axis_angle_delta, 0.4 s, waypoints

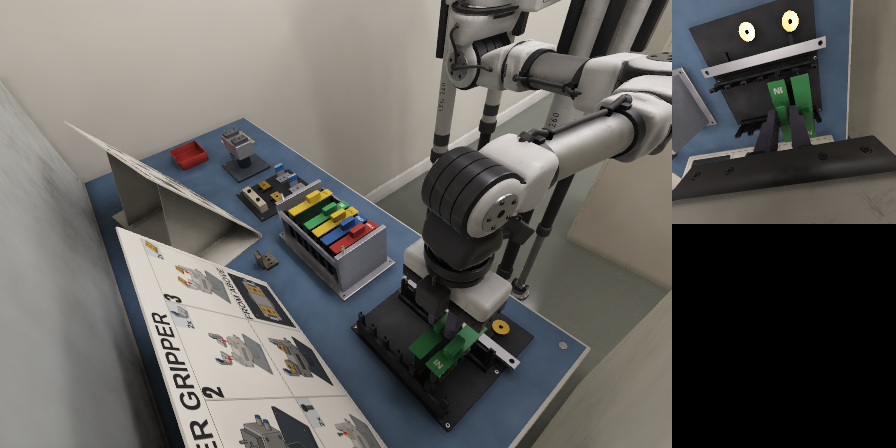R 717 303 117, 0 0 -100, 2 100 0, 16. Base. Camera 940 423 535, -39 -62 -68, -77 62 -12

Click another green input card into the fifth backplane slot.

position: 0.0 0.0 -0.5; gripper: 0.0
base: 0.0 0.0 0.0
